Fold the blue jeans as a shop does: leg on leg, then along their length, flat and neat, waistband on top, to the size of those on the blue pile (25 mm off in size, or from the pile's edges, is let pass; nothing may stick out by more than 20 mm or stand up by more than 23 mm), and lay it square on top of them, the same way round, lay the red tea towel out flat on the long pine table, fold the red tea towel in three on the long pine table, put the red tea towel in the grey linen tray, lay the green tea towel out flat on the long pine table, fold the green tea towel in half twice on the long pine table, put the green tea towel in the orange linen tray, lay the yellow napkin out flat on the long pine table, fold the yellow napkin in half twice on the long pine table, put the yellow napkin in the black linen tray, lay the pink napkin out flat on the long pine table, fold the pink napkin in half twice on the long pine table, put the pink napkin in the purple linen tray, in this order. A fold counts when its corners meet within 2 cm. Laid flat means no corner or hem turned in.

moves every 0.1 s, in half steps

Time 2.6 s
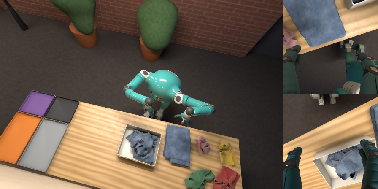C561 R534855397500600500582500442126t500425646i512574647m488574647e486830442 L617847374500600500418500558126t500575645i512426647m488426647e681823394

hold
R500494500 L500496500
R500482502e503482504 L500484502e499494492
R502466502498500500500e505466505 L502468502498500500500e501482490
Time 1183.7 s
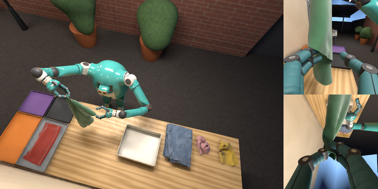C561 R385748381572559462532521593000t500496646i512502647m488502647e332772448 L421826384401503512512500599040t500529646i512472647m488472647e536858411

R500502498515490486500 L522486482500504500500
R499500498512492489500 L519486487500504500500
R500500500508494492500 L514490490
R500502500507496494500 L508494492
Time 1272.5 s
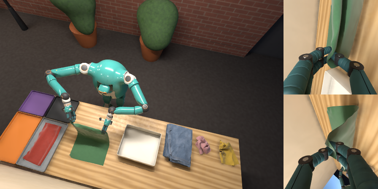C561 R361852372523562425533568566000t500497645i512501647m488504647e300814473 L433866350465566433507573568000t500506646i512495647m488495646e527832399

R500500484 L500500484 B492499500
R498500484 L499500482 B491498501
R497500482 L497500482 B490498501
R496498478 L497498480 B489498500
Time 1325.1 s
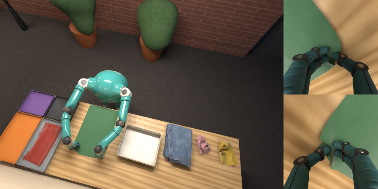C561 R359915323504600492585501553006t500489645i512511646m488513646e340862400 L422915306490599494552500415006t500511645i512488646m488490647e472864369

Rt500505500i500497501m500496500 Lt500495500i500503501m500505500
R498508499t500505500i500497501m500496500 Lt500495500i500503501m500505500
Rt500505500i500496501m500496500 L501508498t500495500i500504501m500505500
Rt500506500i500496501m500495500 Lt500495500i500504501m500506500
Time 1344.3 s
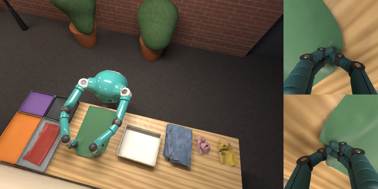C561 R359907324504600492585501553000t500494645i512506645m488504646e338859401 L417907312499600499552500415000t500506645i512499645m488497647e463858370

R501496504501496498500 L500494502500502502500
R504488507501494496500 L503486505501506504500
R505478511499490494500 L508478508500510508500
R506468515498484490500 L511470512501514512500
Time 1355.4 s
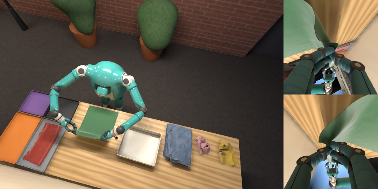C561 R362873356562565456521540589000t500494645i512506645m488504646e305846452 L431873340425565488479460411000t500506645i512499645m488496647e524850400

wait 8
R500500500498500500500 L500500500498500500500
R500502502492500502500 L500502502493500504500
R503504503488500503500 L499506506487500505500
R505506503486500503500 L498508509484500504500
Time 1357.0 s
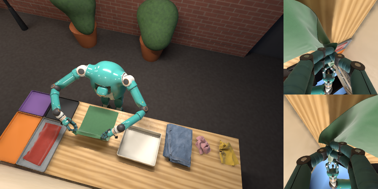C561 R363874357561561449520551584000t500494645i512506645m488504646e303849456 L431874341423561481480449416000t500505645i512499645m488496647e527853404

hold
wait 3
B499500500
B492500500
B479500500
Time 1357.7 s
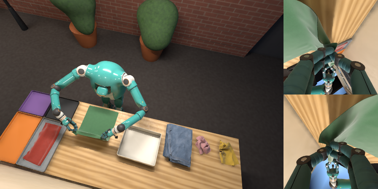C561 R363874357561561449520550584000t500494645i512506645m488504646e304849457 L431874341423561481480449416000t500505645i512499645m488496647e527853405

L501498506498500500500 B464500500
B451501500
B443501500
B441500500
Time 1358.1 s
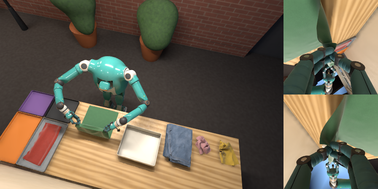C561 R368874376561561449519551584000t500494645i512506645m488504646e308849476 L435874361423561481480449416000t500505645i512499645m488496647e532853424

B444500500
B451500500
B462501500
B475501500
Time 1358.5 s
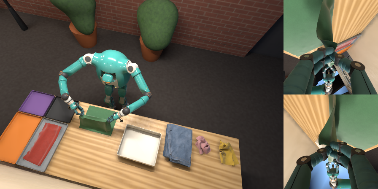C561 R373874398561561449520551584000t500494645i512506645m488504646e313849497 L441874383423561480481448417000t500505645i512499645m488496647e537853445

hold
hold
R496504493
hold
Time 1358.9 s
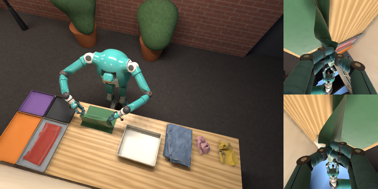C561 R374874399561561449520550584000t500494645i512506645m488504646e314849500 L441874384423561481481449416000t500505645i512499645m488496647e538853447

hold
hold
hold
hold
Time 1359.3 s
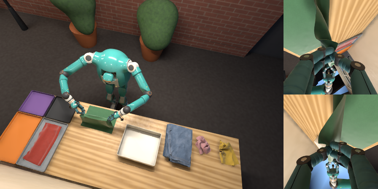C561 R374874400561561449520551584000t500494645i512506645m488504646e314849500 L441874384423561481481449416000t500505645i512499645m488496647e538853447

hold
hold
hold
hold
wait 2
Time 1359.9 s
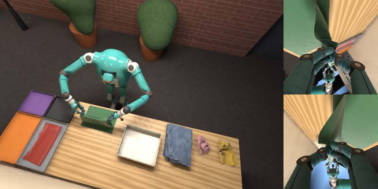C561 R374874400561561449520551584000t500494645i512506645m488504646e314849500 L441874384423561481481449416000t500505645i512499645m488496647e538853447

hold
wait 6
R501502506499500502500 L501502504498500499500
R502504510497498505500 L502506510495502497500
R504508516494496508500 L502510516491504496500
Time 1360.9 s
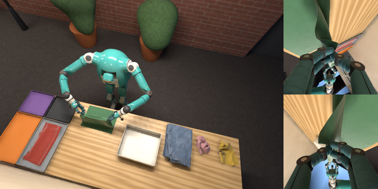C561 R374874401560562449518553583000t500494645i512506645m488504646e314848500 L442875386424561480479447418000t500505645i512499645m488496647e539853448

R505512519492496510500 L502512518488504495500
R504516526489496513500 L504516524486504493500
R505518528487494515500 L507518529482506492500
R507524529487494515500 L507520529482506492500
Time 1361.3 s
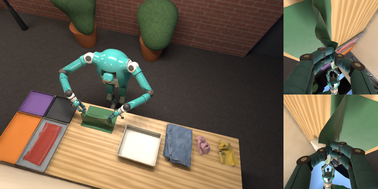C561 R375878407555563445509561579000t500494645i512506645m488504646e311849505 L443878391426563475473439426000t500505645i512499645m488496647e543854451

R509522529487494515500 L507522527482506492500
R508522527487494515500 L506522523482506492500
R508520525487494515500 L506522523482508492500
R506522523490494517500 L506524523483506490500
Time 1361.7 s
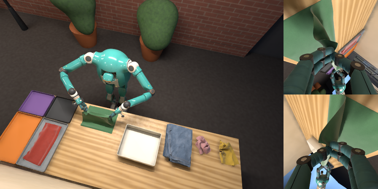C561 R377883412550564441498569573000t500495645i512506645m488504646e309849510 L444883396429564470466431436000t500505645i512499645m488496647e546855455

R506524523492496518500 L503524522485506487500
R505526521494496520500 L503524522486504485500
R505526521495496522500 L503524522488504482500
R507526521497496521500 L503524520488504482500
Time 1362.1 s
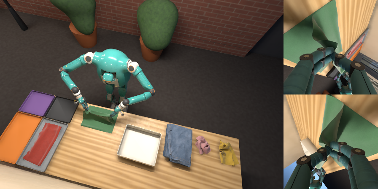C561 R378889417542568440485570569000t500495645i512506645m488504646e309850512 L445889401436568465455430445000t500505645i512499645m488496647e548856456

R507526519496496519500 L503524520486504485500
R506528517496496519500 L503526520486504485500
R506528517496496519500 L502526516488504484500
R507524513496496519500 L501524514490504484500
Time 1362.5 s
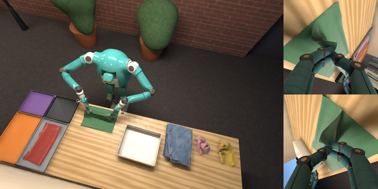C561 R379895421534572439473569567000t500495645i512506645m488504646e310853513 L445894404443572460446431453000t500505645i512499645m488496647e547858457

R507520511498496517500 L501522512491504488500
R504514509498498511500 L500516508492502492500
R501510506498498507500 L500512508494502493500
hold
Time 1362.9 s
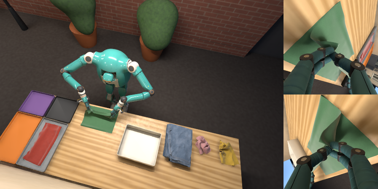C561 R380898422529573438466568565000t500495645i512506645m488504646e311855512 L445897406446573458441432458000t500505645i512499645m488496647e546860457

L500502500
hold
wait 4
E500506
E500512
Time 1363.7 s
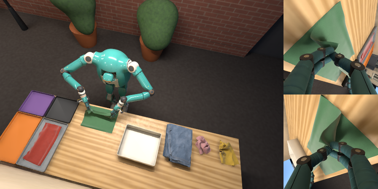C561 R380898422529573438466568565000t500495645i512506645m488504646e311855512 L445898406446573458441432457000t500505645i512499645m488496647e546860457

E500513
hold
hold
hold
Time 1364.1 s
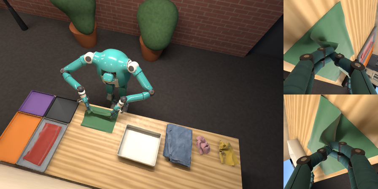C561 R379898422529573438466568565000t500495645i512506645m488504646e311855512 L445898406446573458441432457000t500505645i512499645m488496647e546860457

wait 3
R501494494500500498500 L499494494502498501500
R499484486501502496500 L497486486503498503500
R493474473500502492500 L494476475504498507500
R489466464501504487500 L492466465507498511500
